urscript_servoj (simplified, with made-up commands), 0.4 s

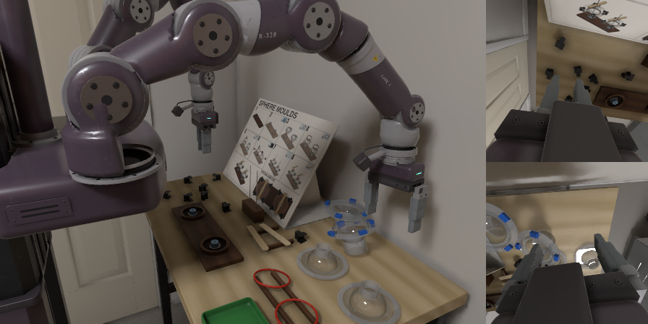R joints 3 62 9 61 -6 48 -8, 584 -239 117, -1 -8 -100, 16 -98 8, 94. L joints 25 37 9 124 -1 10 -22, 348 322 133, -1 0 -100, 5 -100 0, 28. Torso joints 833. Base. Camera 47 -703 483, 37 86 -35, 92 -39 -1
right: servoj([0.0600, 1.0841, 0.1601, 1.0661, -0.1120, 0.8392, -0.1413])
right: rq_move(1)
left: servoj([0.4345, 0.6517, 0.1516, 2.1617, -0.0112, 0.1800, -0.3781])
left: rq_move(178)
set_torso([0.833])
set_base([0.000, 0.000, 0.0000])

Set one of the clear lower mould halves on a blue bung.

right: servoj([-0.1147, 0.9771, 0.2457, 1.2102, -0.3846, 0.7596, -0.0321])
right: rq_move(0)
left: servoj([0.4345, 0.6518, 0.1514, 2.1614, -0.0104, 0.1802, -0.3791])
